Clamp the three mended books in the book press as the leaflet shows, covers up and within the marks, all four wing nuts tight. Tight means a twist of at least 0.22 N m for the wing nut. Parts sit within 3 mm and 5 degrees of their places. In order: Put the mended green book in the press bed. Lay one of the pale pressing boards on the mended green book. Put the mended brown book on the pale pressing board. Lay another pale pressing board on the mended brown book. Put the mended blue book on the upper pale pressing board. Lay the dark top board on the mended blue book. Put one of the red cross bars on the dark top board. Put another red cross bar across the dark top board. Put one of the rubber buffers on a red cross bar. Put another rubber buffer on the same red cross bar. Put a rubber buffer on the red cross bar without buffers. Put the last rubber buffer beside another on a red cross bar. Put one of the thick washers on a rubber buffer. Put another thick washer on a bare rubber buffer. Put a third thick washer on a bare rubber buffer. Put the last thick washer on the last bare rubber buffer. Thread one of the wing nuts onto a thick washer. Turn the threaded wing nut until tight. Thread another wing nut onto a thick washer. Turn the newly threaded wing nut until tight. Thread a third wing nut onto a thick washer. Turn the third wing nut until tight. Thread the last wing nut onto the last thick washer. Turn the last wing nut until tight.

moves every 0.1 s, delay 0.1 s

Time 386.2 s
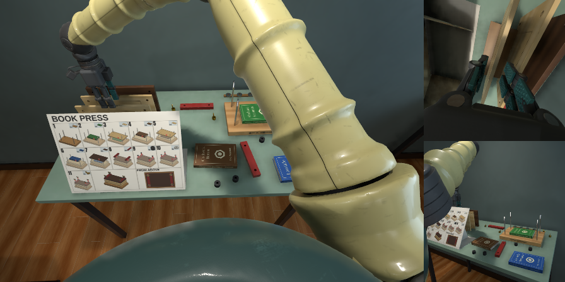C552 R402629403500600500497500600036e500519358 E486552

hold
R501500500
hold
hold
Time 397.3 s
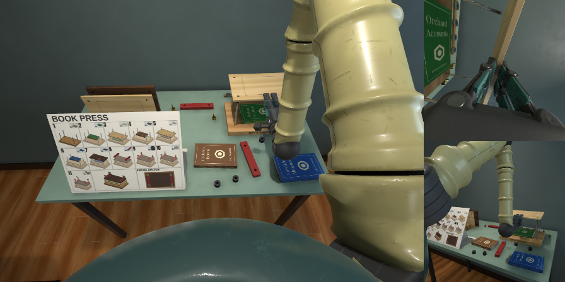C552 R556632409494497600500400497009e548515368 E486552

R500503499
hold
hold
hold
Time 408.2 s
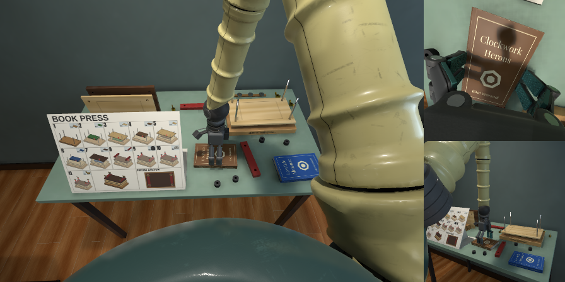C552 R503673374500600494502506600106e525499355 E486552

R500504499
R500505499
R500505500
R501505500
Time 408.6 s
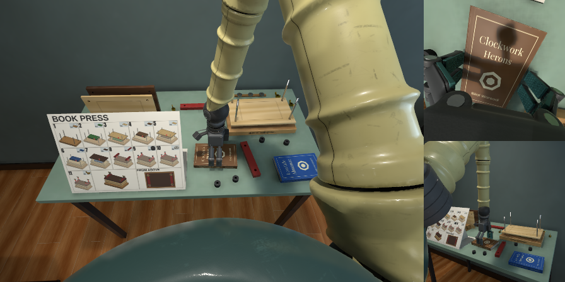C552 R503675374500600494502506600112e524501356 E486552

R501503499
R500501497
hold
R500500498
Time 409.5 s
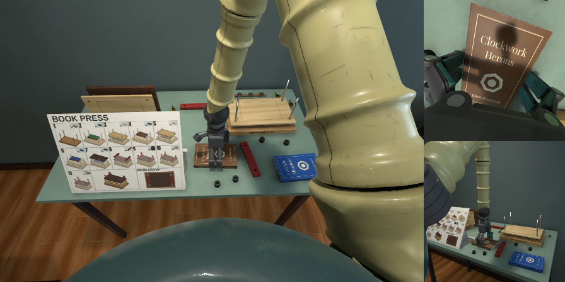C552 R503676373500600494502506600112e523502357 E486552

R500504500
hold
R500500500
R500497500
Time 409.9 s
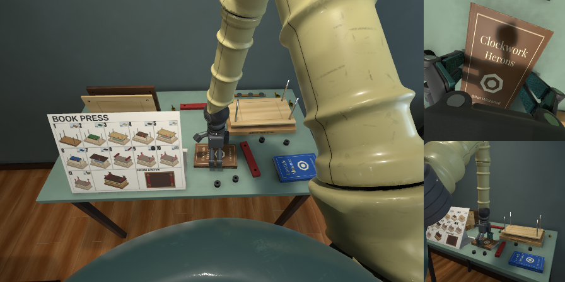C551 R503677373500600494502506600112e524503357 E486552

hold
R500498498
hold
R499500498
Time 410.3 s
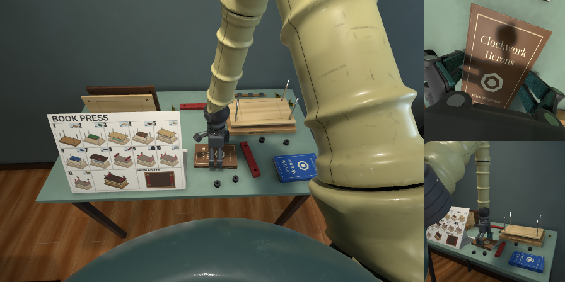C552 R503676373500600494502506600112e523502357 E486552

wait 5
R500500500
hold
hold
R500501499502500500500
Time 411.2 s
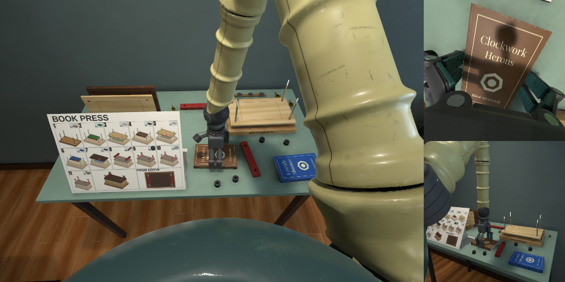C552 R503676372500600494502506600112e523502356 E486552

R500501499503500500500
R500501499504500500500
R501503500504500500500
R500504500
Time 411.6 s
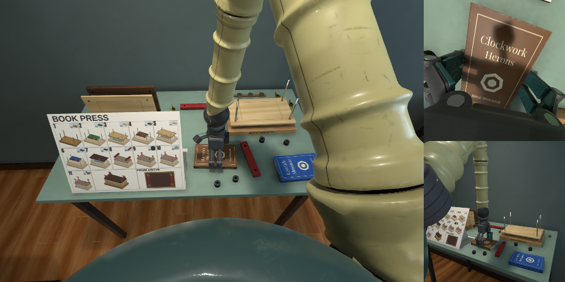C552 R503676372500600498502502600112e519501355 E486552

R500506500
R500506500
hold
hold
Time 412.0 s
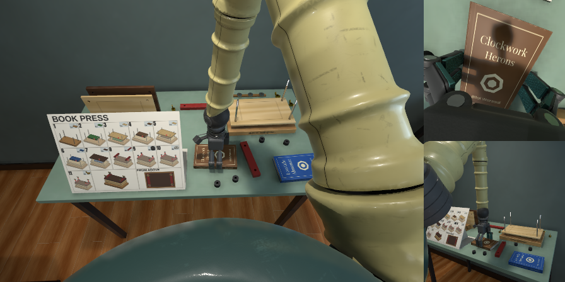C552 R503677372500600498502502600112e518502355 E486552

hold
R500502500501500500493
hold
hold
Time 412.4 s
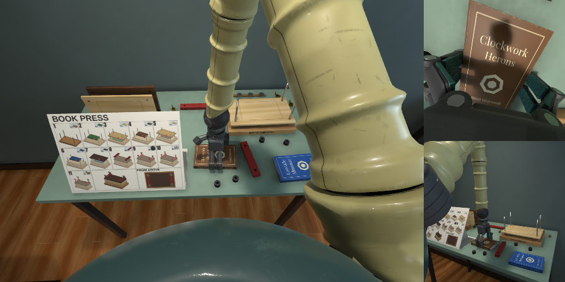C552 R503678372500600500502500600112e516502354 E486552

hold
hold
hold
R500492500
R500482501500500499504
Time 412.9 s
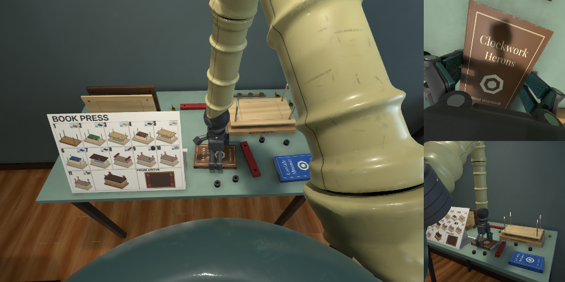C552 R503678372500600500502500600112e516502354 E486552

R500471502
R501464502
R505462504
R508463506
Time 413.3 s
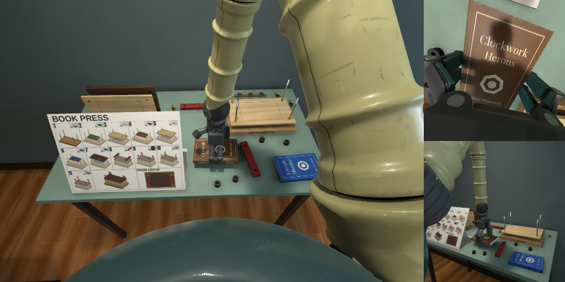C552 R504667373501600500502500600112e521492349 E486552

R511465506
R512466507
R512466509
R511467510
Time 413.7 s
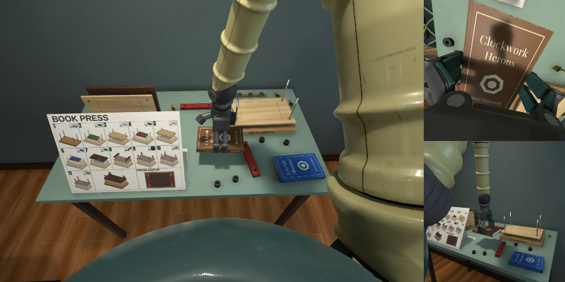C552 R508651376500600500502500600112e533481341 E486552

R510466510
R510466510
R512467511e524484482
R514470512e523487484
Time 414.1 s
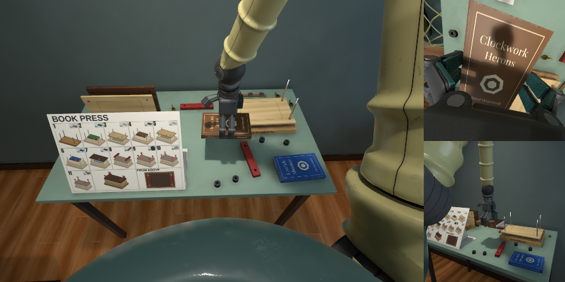C552 R513636380500600500502500600112e546473333 E486552

R515474515500499500500e523491488
R517479517
R519485519
R521489522500499500500
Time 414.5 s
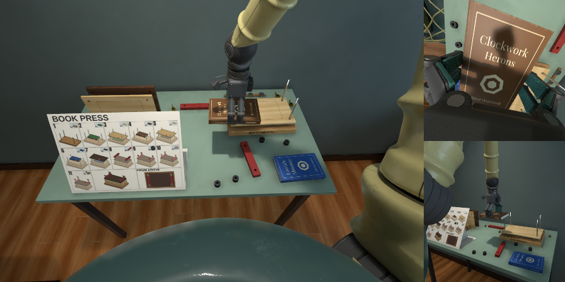C552 R520625387500600500501500600112e556468328 E486552

R523495525
R524500528500499500500
R524500529501498500500
R525498528
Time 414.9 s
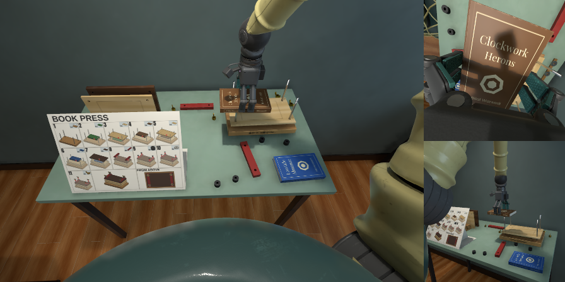C552 R530622398500600499500501600112e566471331 E486552

R524498527501499499500
R523499527500499499500
R524499529500498500500
R525500529
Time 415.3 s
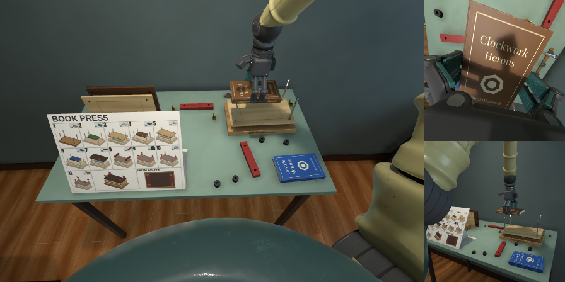C552 R541622410500600500497500600112e574477336 E486552

R524502525501499500500
R521504523
R516509519
R513516516500499499500
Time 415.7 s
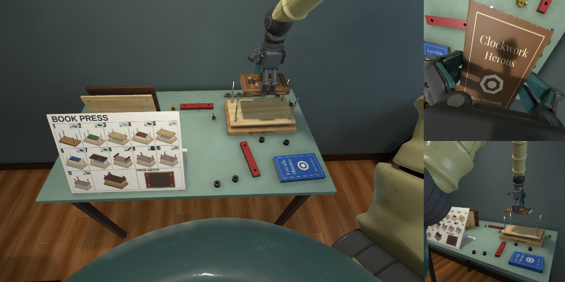C552 R551623422500600500495500600112e582483340 E486552

R509522512
R504528507
R500531503
R498533500
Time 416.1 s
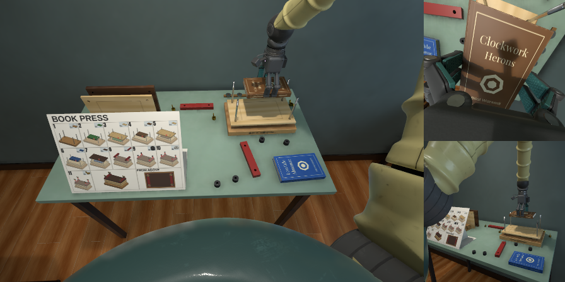C552 R556633428500600499494501600112e583491347 E486552

R498535499
R499535499
R500533499
R500529499
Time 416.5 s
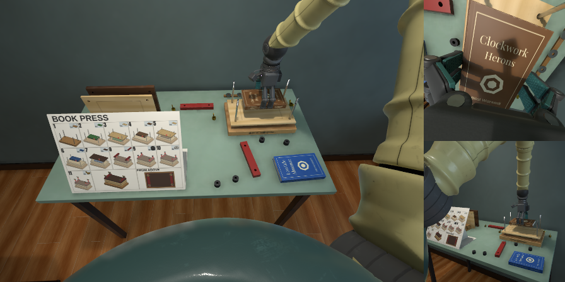C552 R555649428501600499494501600112e580499355 E486552

R499521499
R499513499
R500505499
hold
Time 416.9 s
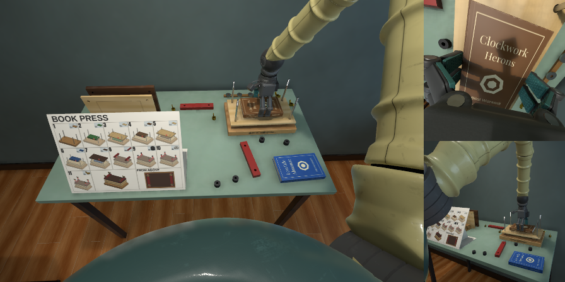C552 R555660428500600500495500600112e579506359 E486552

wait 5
R499498499
hold
hold
hold
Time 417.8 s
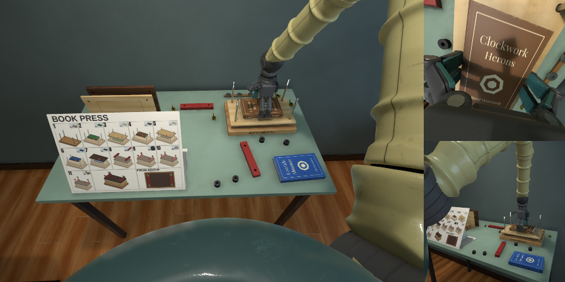C552 R555660427500600500494500600112e579506360 E486552

R499500501
R499501501
R499501501
R499501500
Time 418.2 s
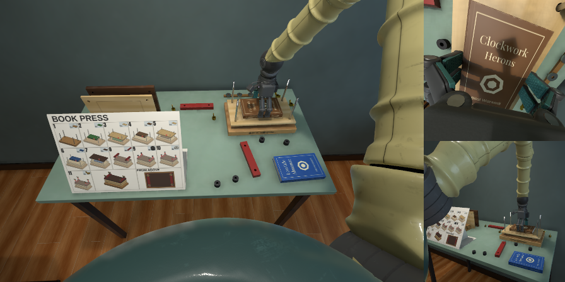C552 R555661428500600500495500600112e578506360 E486552

R499501500
R499501500
hold
hold
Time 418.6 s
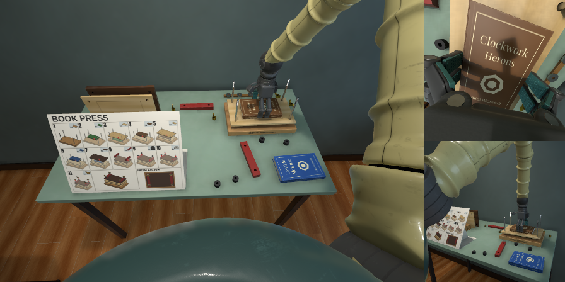C552 R555662428500600500494500600112e578507361 E486552

hold
R500499499500500501514
hold
R500500500500500504500
R499499500500500510500
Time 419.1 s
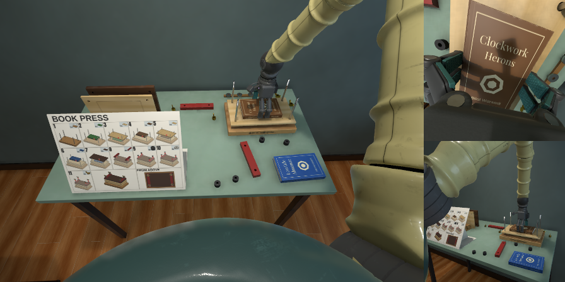C552 R555662428500600500494500600112e579507360 E486552

R499499499499500514500
R500499499499500516500
hold
R500499500500500497500
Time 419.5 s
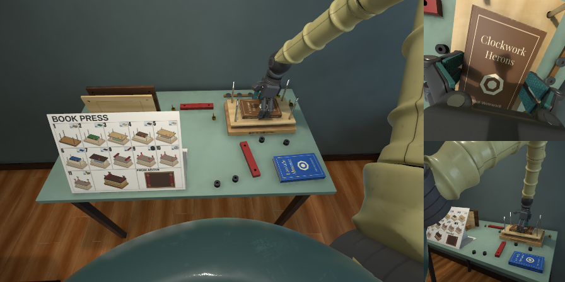C552 R554662428482598499494500600112e598514358 E486552

R498499500501500487500
R496498499501500484500
R497498498501500483500
R499498498501500483500
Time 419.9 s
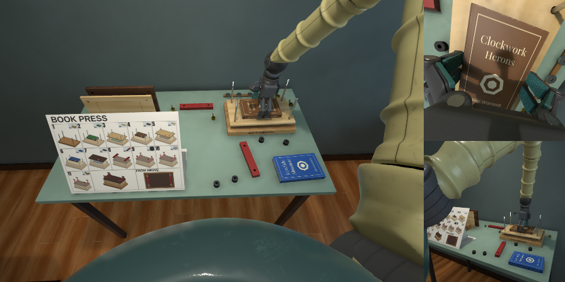C552 R554662428494600499494500600112e584509359 E486552

R502500500501500484500
R502500500501500483500
R500499500500500490500
R498498499500500503500
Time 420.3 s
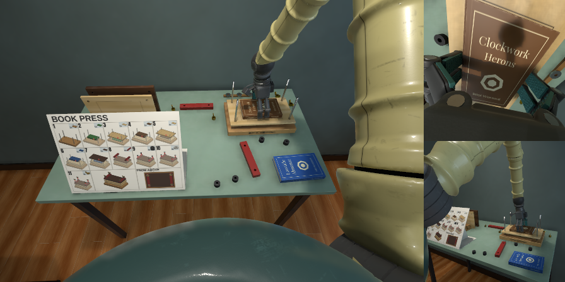C552 R555661428518598501494500600112e557504362 E486552

R501499499499500512500
R502499499499500515500
R499500500499500516500
R498498499499500517500
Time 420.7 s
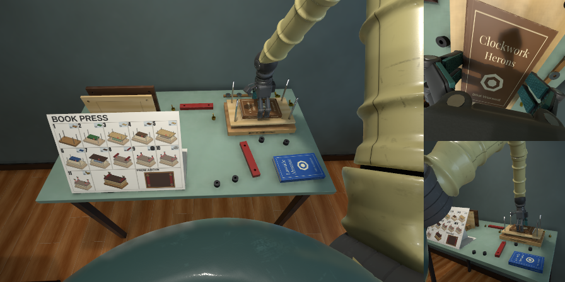C552 R554661428506600500494500600112e571505361 E486552

R499498499499500517500
R501499499499500517500
hold
R500499500500500497500
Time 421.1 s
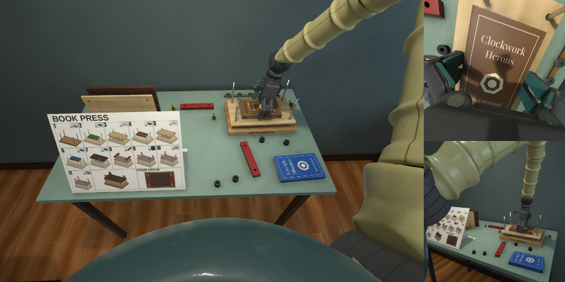C552 R554661428482598499494500600112e598513357 E486552

R497498499501500488500
R496497499501500484500
R497497498501500487500
hold
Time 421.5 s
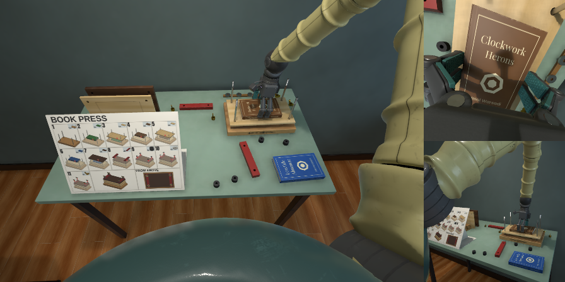C552 R554661427494600499494500600112e584508359 E486552

hold
R504501501500500499500
hold
hold
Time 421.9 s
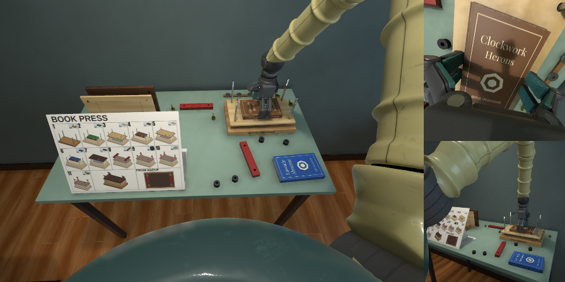C552 R554661427499600500494500600112e579506359 E486552

R497498499
hold
hold
hold
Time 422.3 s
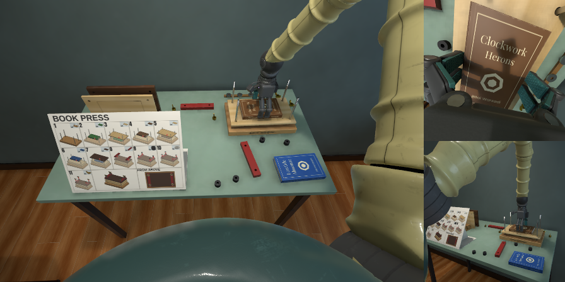C552 R555661428500600500494500600112e579506360 E486552

hold
hold
hold
hold
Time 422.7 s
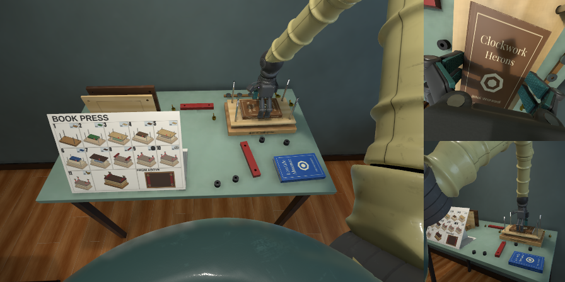C552 R555661428500600500494500600112e579506360 E486552

hold
hold
hold
hold
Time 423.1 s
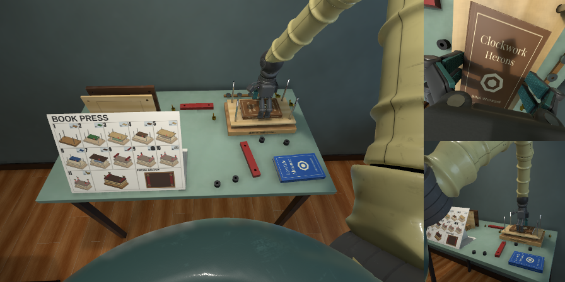C552 R555661428500600500494500600112e579506360 E486552

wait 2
R500499500
R500499500500500503500
R500498500500500506500
R500498500500500508500
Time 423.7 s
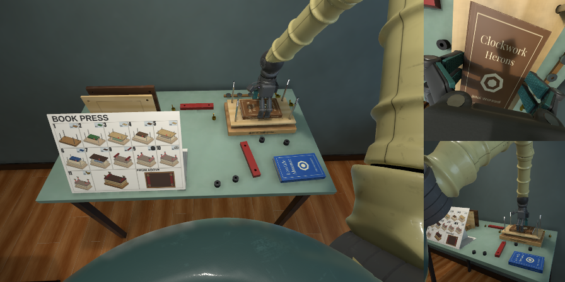C552 R555661428498600500494500600112e581507360 E486552

R500500500500500510500
R500501500499500510500
R500500500499500507500
hold
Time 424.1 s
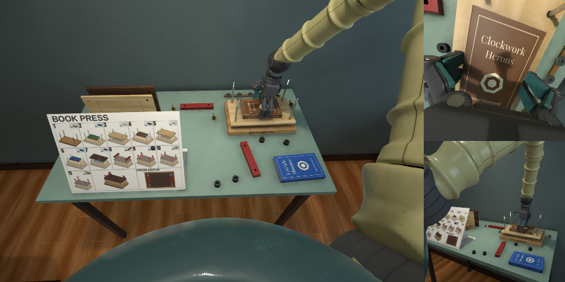C552 R555660428486599499494500600112e595511358 E486552

R499499499501500499500
R499499499501500495500
R499499499501500492500
R499498499501500490500
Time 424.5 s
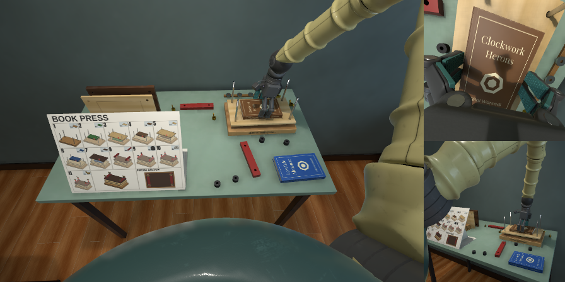C552 R555661428487599499494500600112e594511358 E486552

R499498500500500489500
R499499500500500488500
R500500500501500487500
R500499500501500488500
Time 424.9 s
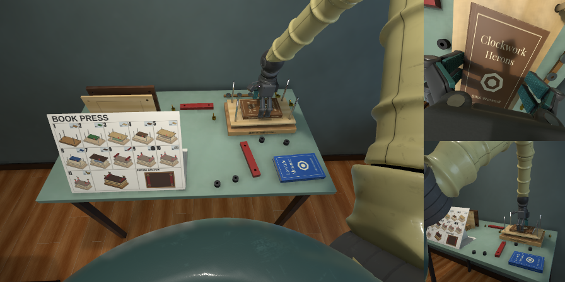C552 R555660428502600500494500600112e577506360 E486552

R499499500500500490500
R499499499500500493500
R499500499500500496500
R500500499500500499500
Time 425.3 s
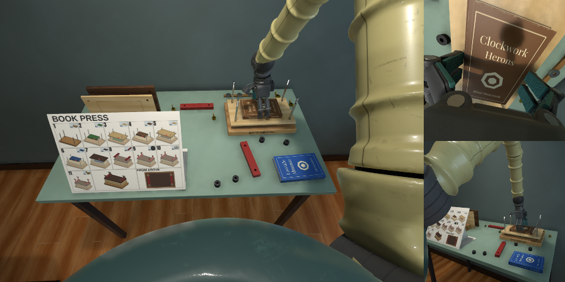C552 R555660428516599501495500600112e561504361 E486552

R500500500500500502500
R500500500500499506500
R500499500500499508500
R500498500500500510500
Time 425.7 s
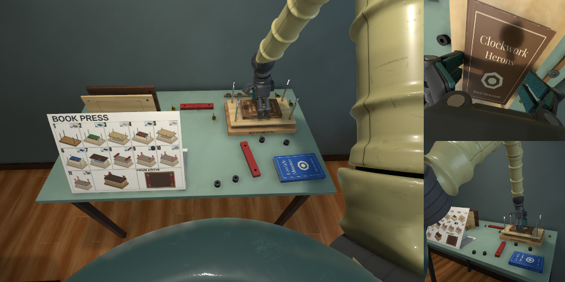C552 R555660428513599501494500600112e565504361 E486552

R499498500499500511500
R500498500499500511500
R500499500500500510500
R500499499500500507500
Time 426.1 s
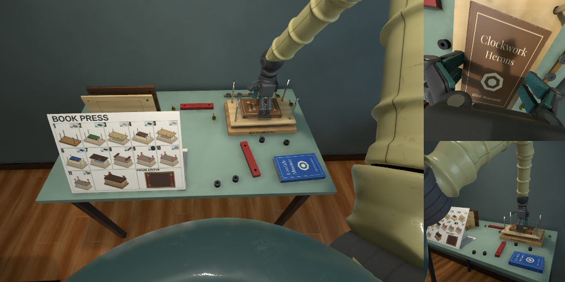C552 R555660428498600500494500600112e582507359 E486552

R500499499500500504500
hold
R499500500500500498500
R499500500500500495500
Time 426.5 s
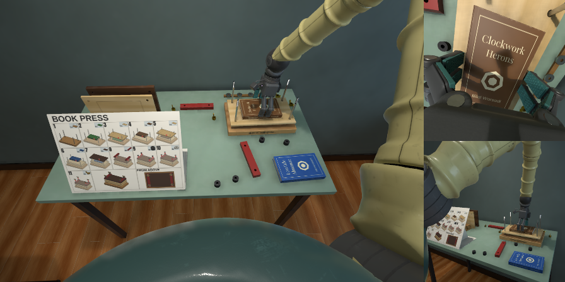C552 R555659428491600500494500600112e590509358 E486552

R499500500500500494500
R499500499500501495500
R500500499500500496500
hold
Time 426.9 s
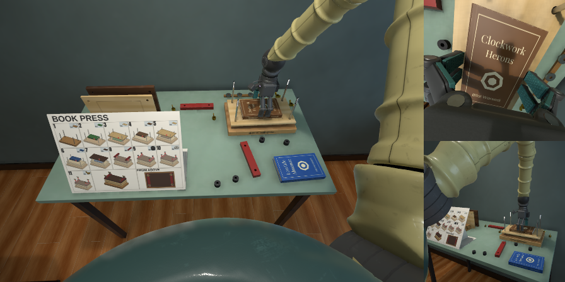C552 R555660428498600500494500600112e582506359 E486552

hold
hold
R500489499
R500477499500500500487
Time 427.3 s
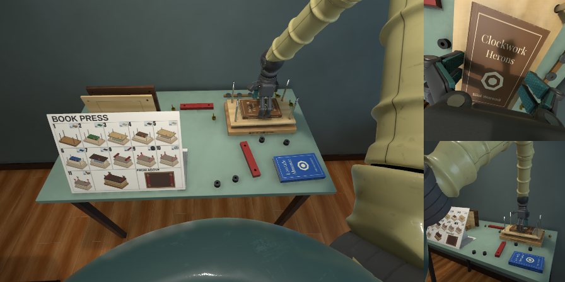C552 R555660428500600500494500600112e579506360 E486552

R500466499
R500459500500500500479
R500456501
R498457501500500500486
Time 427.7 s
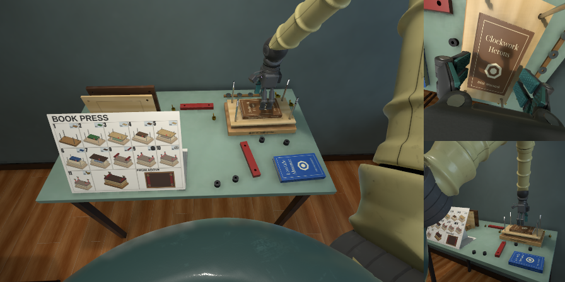C552 R555646428500600500494500600089e582498353 E486552

R494459500
R489463498500501500492
R484470497
R479476497499500500497
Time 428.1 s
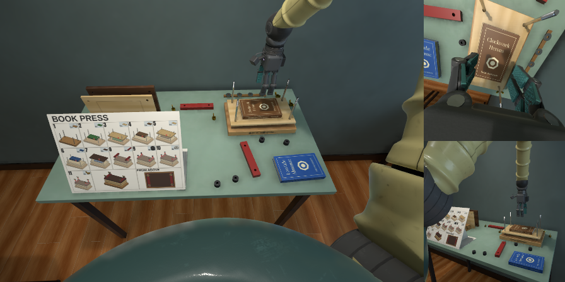C552 R553628428499600501494499600068e582488345 E486552

R471484497
R464490497500500500496
R462496497
R460499497500501500497
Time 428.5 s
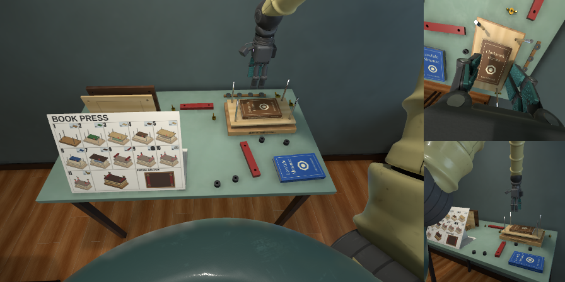C552 R541621426500600500495500600061e575484343 E486552

R459500496
R457499496500500500497
R456498497
R455498497500500500497
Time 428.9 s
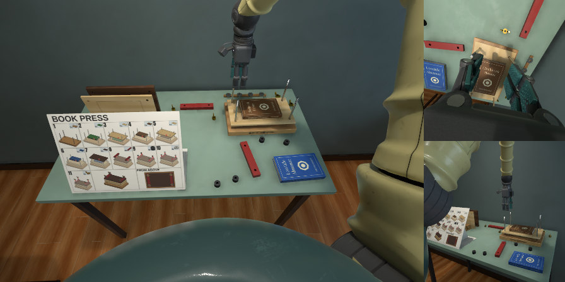C552 R523620425500600500495500600054e563483344 E486552

R455499497500501500500
R454499498500501501497
R456499498
R456500497500500500497
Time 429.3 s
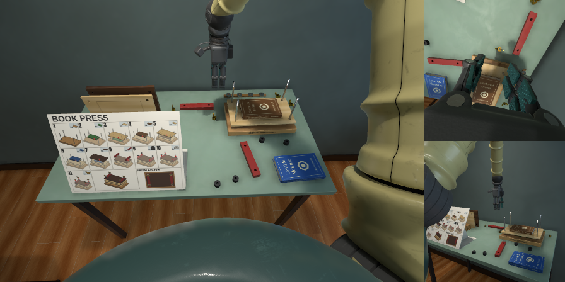C552 R503620424500600500496500600048e549483346 E486552

R457499496
R456498494500500500496
R456497495500501501500
R457497496
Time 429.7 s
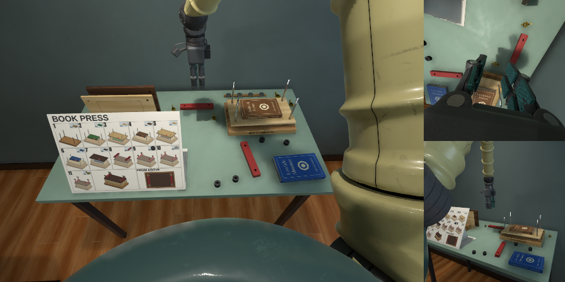C552 R484619422501600500497500600041e536485346 E486552

R456498497500500500497
R455498497500500500495
R455498497
R457499497
